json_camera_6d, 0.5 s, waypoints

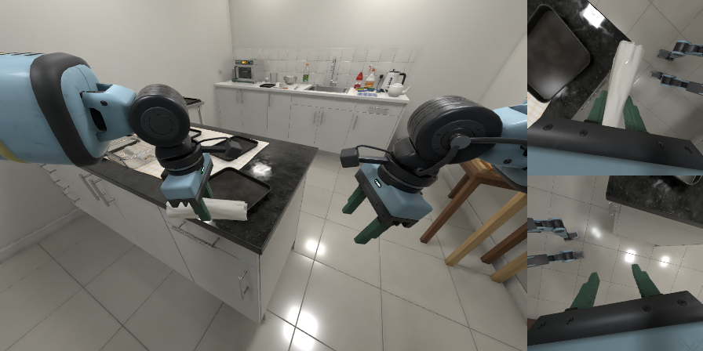R 185 95 354, -21 74 64, 0 -66 76, 58. L -123 72 382, 9 75 65, 0 65 -76, 29. Base. Head 0 35. Camera 414, 0 -82 -57
{"right": {"position": [0.185, 0.095, 0.354], "rotation": [-0.977, -0.161, -0.138, 0.001, -0.655, 0.755], "gripper": 0.058}, "left": {"position": [-0.123, 0.072, 0.382], "rotation": [0.996, -0.067, -0.061, -0.003, 0.655, -0.756], "gripper": 0.029}, "base": [0.000, 0.000, 0.000], "head": [0.001, 0.612]}

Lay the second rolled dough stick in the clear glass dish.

{"right": {"position": [0.184, 0.095, 0.354], "rotation": [-0.977, -0.161, -0.138, 0.001, -0.655, 0.755], "gripper": 0.058}, "left": {"position": [-0.123, 0.072, 0.382], "rotation": [0.996, -0.067, -0.062, -0.003, 0.655, -0.756], "gripper": 0.026}, "base": [0.005, 0.016, -0.010], "head": [0.002, 0.612]}
